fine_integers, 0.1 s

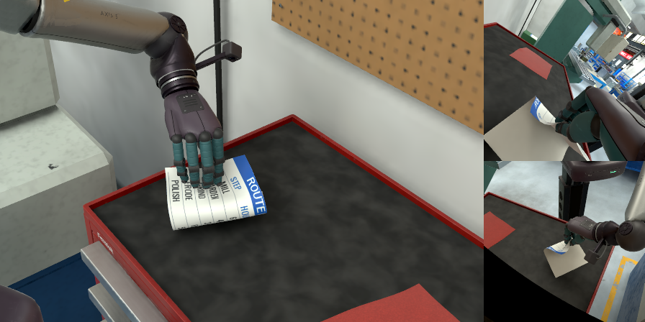R 463 -238 89, -27 -17 -95, -84 -44 32, 0, tips 15 40 125, 22 50 126, 4 49 127, -13 47 122, -27 49 109. Camera -317 -375 720, 79 9 -60, 12 -99 1
46324,-23753,8900,24399,-14675,-2142,0,1547,3968,12538,2228,5017,12557,415,4911,12670,-1265,4734,12191,-2749,4874,10935

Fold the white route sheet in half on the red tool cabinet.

46468,-24797,9906,25900,-15615,-731,0,1579,5438,12019,2059,4122,12291,466,4376,12392,-1265,4728,12192,-2742,4870,10936
